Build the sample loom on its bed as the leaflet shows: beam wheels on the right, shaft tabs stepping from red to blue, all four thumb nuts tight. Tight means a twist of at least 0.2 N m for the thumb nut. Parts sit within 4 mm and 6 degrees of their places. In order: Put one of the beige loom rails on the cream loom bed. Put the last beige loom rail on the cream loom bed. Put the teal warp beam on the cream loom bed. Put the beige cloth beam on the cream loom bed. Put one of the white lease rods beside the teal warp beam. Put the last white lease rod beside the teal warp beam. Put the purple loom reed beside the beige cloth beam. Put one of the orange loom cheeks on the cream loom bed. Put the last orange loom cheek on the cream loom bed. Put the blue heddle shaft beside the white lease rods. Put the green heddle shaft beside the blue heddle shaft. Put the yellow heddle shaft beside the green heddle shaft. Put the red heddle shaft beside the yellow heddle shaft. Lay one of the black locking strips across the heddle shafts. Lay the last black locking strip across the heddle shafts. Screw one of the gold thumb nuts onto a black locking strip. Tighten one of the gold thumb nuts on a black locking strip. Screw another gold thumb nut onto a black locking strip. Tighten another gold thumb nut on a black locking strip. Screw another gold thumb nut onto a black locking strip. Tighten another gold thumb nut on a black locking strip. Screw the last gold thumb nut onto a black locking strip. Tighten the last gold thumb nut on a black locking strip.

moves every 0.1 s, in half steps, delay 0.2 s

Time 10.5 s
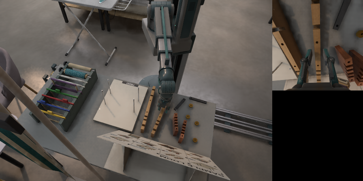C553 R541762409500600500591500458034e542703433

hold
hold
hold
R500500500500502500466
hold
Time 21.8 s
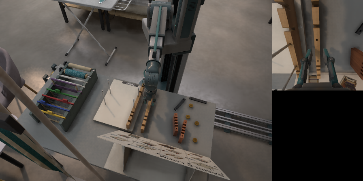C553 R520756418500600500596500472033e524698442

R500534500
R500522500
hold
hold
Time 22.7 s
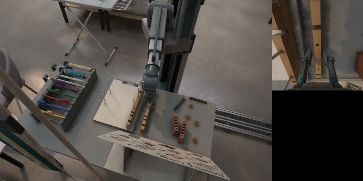C553 R520765418500600499596500472033e524705443

hold
hold
R500496500
R500482500
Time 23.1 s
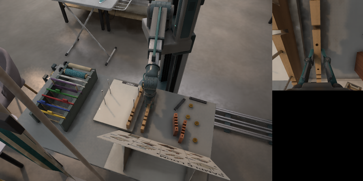C553 R520765418500600499596500472017e524705443

R500460500
R498430500
R496404500
R492382501
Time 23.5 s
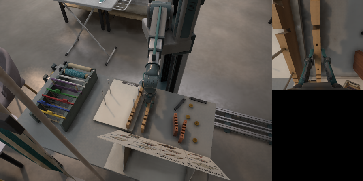C553 R520761418500600499596500472017e524703443

R489372505
R479370506500502500500
R469372510
R455376513
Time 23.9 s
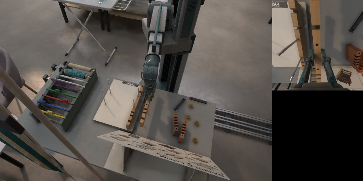C553 R518741419500600499596500472017e523687443

R442384519500502502500
R424402525
R407422529502504502500
R391450535
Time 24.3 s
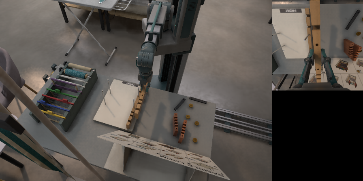C553 R510720421500600499596500471017e517669445

R380470538
R374490541500502500500
R372502543
R372514543
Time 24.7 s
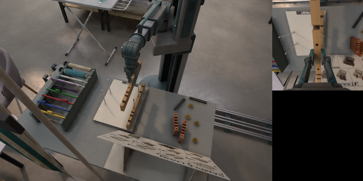C553 R491711427500600500595500470017e503660449

R376524540500502502500
R382528538
R391528533
R411524528
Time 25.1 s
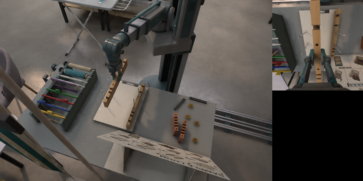C553 R469714434500600500595500469017e484662454

R432516522
R459510513
R480508504
R494506501
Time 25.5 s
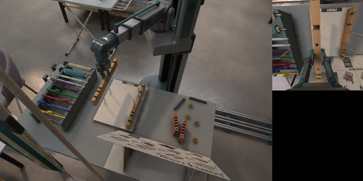C553 R454718439500600500595500468017e470665458

R500504500
R500502500
hold
hold
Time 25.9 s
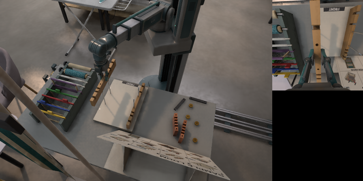C553 R453719439500600500595500468017e468666459

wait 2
R500502502500502500500
R500506502
R500508502
R500510502
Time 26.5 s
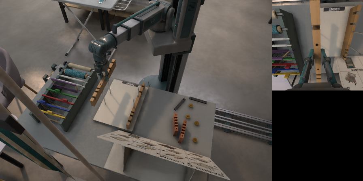C553 R453720439500600500595500468017e468667459

R500510502
R500510502
R500510500
R500510500
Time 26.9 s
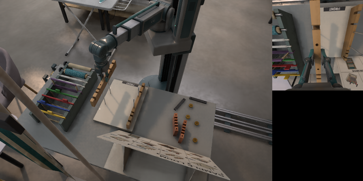C553 R453722439500600500595500468017e468668459

R500512500
R500512500
R500512500
R500510500
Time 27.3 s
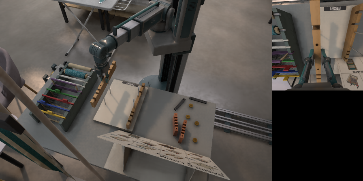C553 R453724439500600500595500468017e468670459

R500510500
R500510500
hold
hold
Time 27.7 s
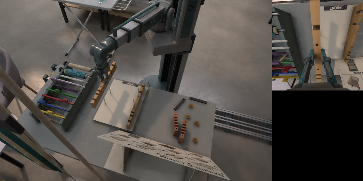C553 R453726439500600500595500468017e468672459

hold
hold
R500518500
R500540500
R500568500
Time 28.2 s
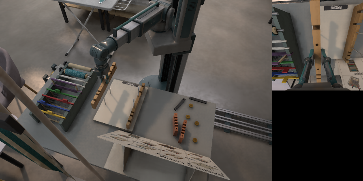C553 R453727439500600500595500468017e468673459

R500588500
R500602500
R502606500
R502598500
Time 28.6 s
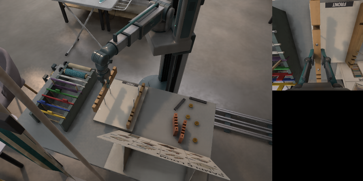C553 R453739439500600500595500468017e468681459

R502586500
R500566502
R500548502
R500526500
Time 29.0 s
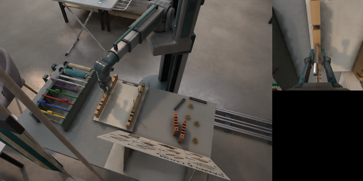C553 R453756439500600500595500468017e468696459

hold
hold
R500498500
hold
hold
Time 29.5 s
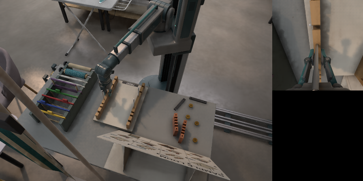C553 R453760439500600500595500468017e468701459

hold
R500500500500500500534
hold
hold
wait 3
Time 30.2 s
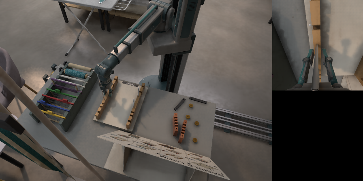C553 R453760439500600500595500468030e468701459

hold
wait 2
R500486500
R500468500
R498442502500504500500
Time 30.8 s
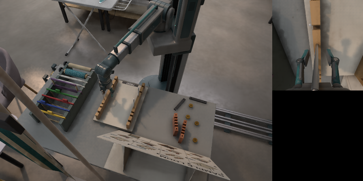C553 R453760439500600500595500468051e468701459

R494422505500512500500
R485416510500532500500
R474424517500552500500
R461438525500566500500
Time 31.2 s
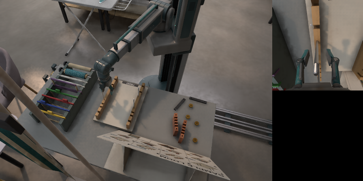C553 R453752439499600500594500465051e468694459

R449450532500572500500
R438464539500572500500
R427474549500572500500
R418484556500572500500
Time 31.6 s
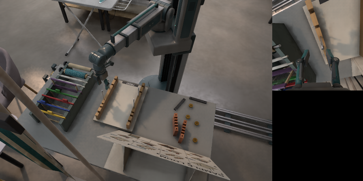C553 R447740443499600500577500436051e463684462

R410492561500572500500
R406498561500572500500
R404500561500572500500
R405502563500574500500
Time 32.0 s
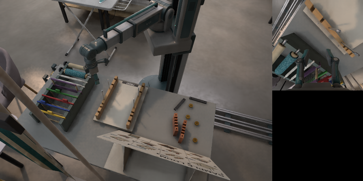C553 R434737452500600500542500409051e451681470

R405502563500572502500
R405504563500570502500
R408502561500564502500
R419502552500546500500
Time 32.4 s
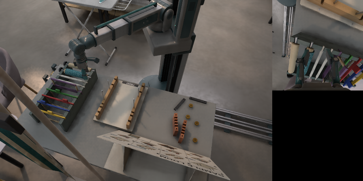C553 R417737463500600500500500400051e436681479

R436502542502526500500
R461504527
R481506514
hold
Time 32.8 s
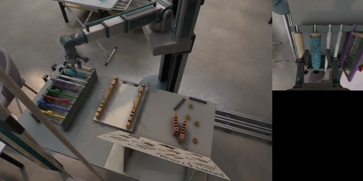C553 R403737472500600500470500405051e424682486

hold
hold
R500518502500502500500
R498536504
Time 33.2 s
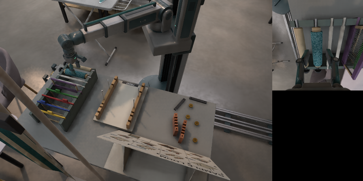C553 R401738474500600500469500405051e421682487

R499554506
R498560504
R500556502
R500544500
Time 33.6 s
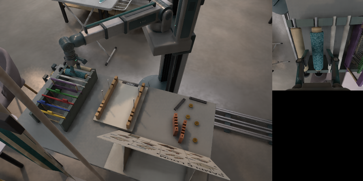C553 R401744475500600500468500405051e421686487

R500526500
R500512500
hold
hold
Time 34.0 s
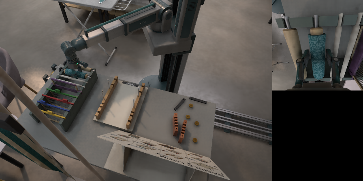C553 R401751475500600500468500405051e421694488

hold
R500500500500500500460
R500500500500500500460
R500500500500500500460
R500500500500500500460
R500500500500500500490
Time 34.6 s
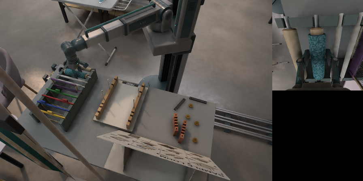C553 R401752475500600500468500405046e421694488

R500500500500500500490
R500490500500500500490
R498472498
R501444494
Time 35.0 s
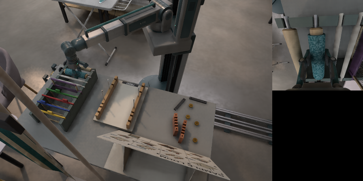C553 R401752475500600500468500405040e421694488

R509416487
R523402471
R543400453
R561414433
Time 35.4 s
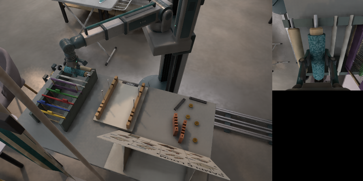C553 R401744474500600500468500405040e422687487

R573432417
R580448406
R585460402
R587470397
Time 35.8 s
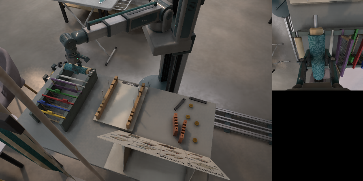C553 R410728464499600501468500405040e429674478

R587476395
R586482393
R588490393
R590498393
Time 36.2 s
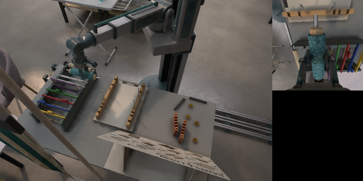C553 R425722446499600501468501405040e442669463

R590504393
R589512395
R587522395
R583532398
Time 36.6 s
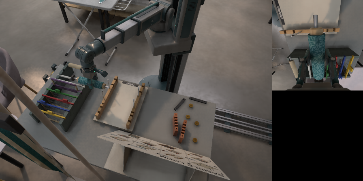C553 R440722428499600501468501405040e455668447

R582540404
R578552409
R575568415
R564584426
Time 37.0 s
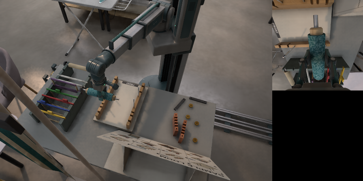C553 R455727410500600501468501405040e467672431

R550598444
R532596464498500500500
R516582482
R506558495
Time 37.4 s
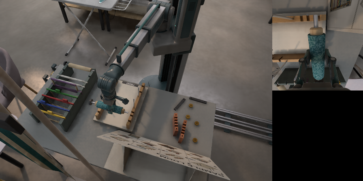C553 R467740397500600501468501405040e477684419

R502534500
R500516502
R500506500
R500504500
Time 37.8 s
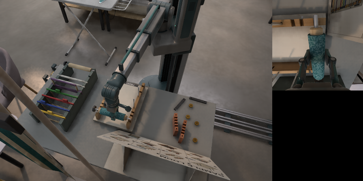C553 R469752395500600500468500405040e479695417

hold
hold
hold
R502514504
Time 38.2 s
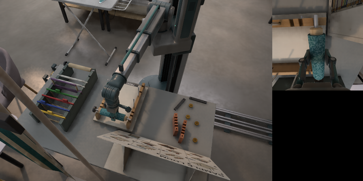C553 R469754395500600500468500405040e479696417

R503528506
R503538506
R502538504
R502534502
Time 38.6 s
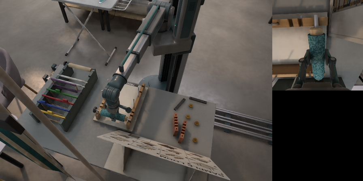C553 R469757396500600500468500405040e479697418

R500532502
R500522502
hold
hold
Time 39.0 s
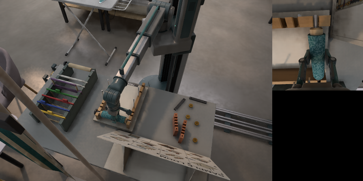C553 R469763396500600500468500405040e479703418

R500498500
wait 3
R500500500500500500515
R500500500500500500509
hold
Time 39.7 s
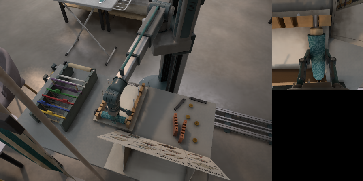C553 R469763396499600500468500405040e479704418

R500500500
R500498500
R500486500
R500466500
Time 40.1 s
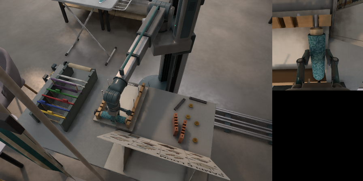C553 R469763396499600500468500405049e479704418

R500436502
R497408506
R486390522
R474384539
